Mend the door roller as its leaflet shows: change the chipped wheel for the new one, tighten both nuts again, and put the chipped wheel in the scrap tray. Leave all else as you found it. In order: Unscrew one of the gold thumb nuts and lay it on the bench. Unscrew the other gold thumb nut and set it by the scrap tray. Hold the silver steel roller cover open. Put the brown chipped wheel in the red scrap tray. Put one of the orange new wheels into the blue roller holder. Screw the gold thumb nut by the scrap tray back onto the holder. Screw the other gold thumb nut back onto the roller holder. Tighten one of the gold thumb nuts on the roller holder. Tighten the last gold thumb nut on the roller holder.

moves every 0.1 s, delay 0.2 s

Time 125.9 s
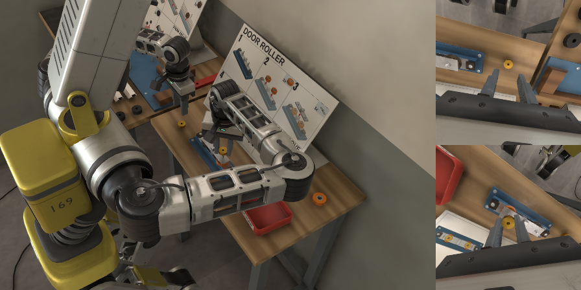C548 R506723450499600500403499522024e538665384 L474723493500600500446500584038e410674527

R502500497
R505500494
R507500491
R509500488499500500500
R511501486
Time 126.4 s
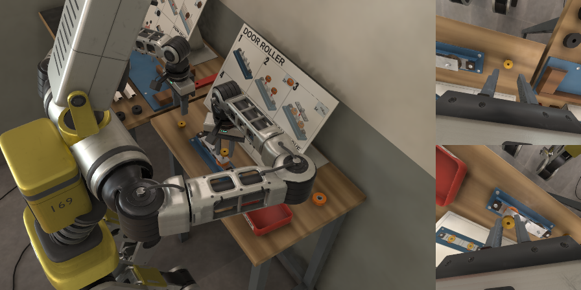C548 R508723447500600501403499522024e539665381 L474723493500600500446500584038e410674527

R512501484
R513501483
R513502485e503496482
R512502487 Le500500500
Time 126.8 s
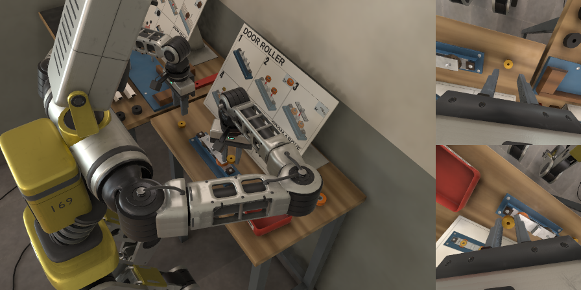C548 R513723440500600500403500522024e541665374 L474723493500600500446500584038e410674527

R511502488500500499500
R511503489
R511507490
R511514490
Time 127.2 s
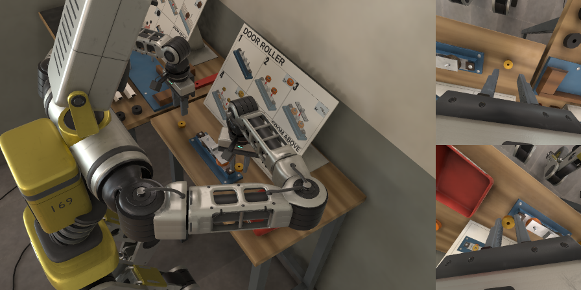C548 R518724435500600500403500522024e542665367 L474723493500600500446500584038e410674527

R509517493
R506519495
R503518498
R501517499
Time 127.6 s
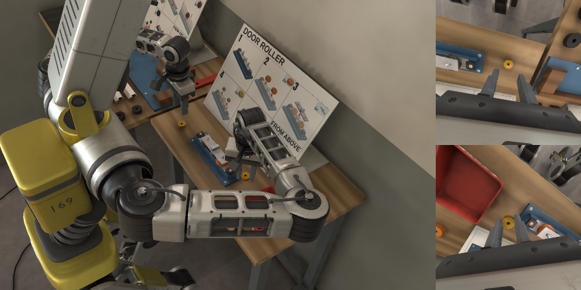C548 R522731432500600500403500522024e542669363 L474723493500600500446500584038e410674527

R500514500
R499511500
R500507500
R500504500
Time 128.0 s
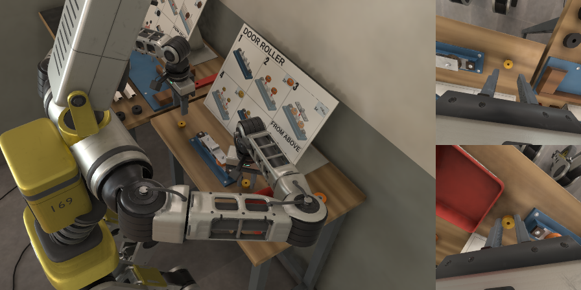C548 R522738431500600500403500522024e541672363 L474723493500600500446500584038e410674527

hold
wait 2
R499500500
R499501500
R500502500
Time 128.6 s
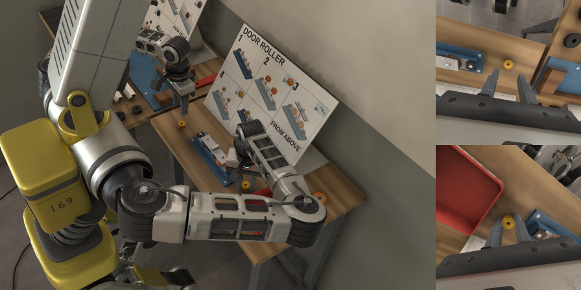C548 R522739431500600500403500522024e541672363 L474723493500600500446500584038e410674527

R500503500
R500503500
hold
R500501500
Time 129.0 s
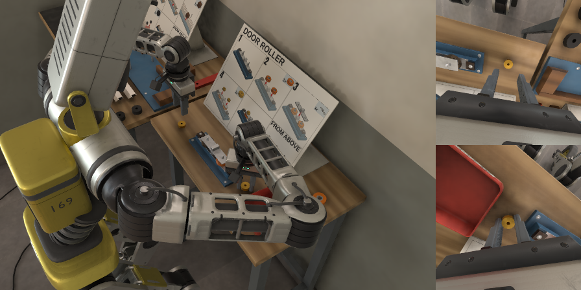C548 R522740431500600500403500522024e541673363 L474723493500600500446500584038e410674527

R500501500
R500502499
hold
R500501500
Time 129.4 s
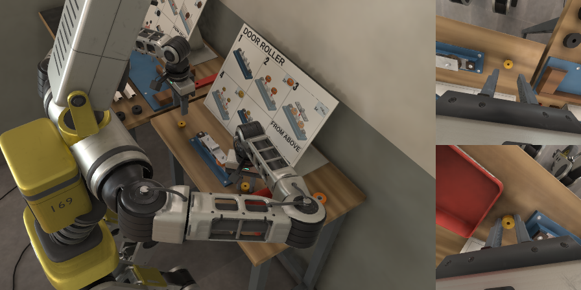C548 R522741431500600500403500522024e541673363 L474723493500600500446500584038e410674527

R500502500
R500500500
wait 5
R500500500500500500514
R500500500500500500510
L500500500500500500503
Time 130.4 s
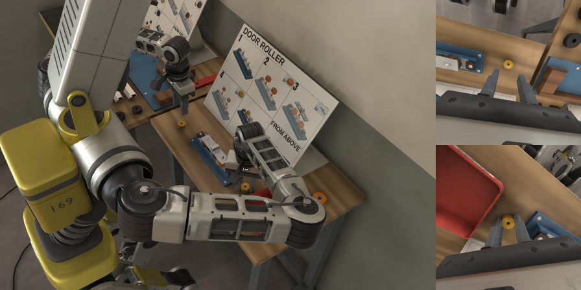C548 R522741431500600500403500522025e541673363 L474723493500600500446500584038e410674527

hold
L500500500500500500495
R500499500 L501500499
R501496500 L502500497500500500494
